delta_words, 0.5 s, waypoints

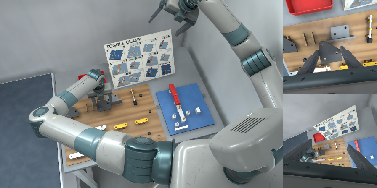R 93 735 777, -39 87 29, 88 45 -14, 128. L -234 1194 642, 0 100 0, 97 0 24, 77. Camera 1292, -1 86 51, 100 1 0

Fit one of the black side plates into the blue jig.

R right 0 L right 222 up 8 near 37 tipaway 0 close 10
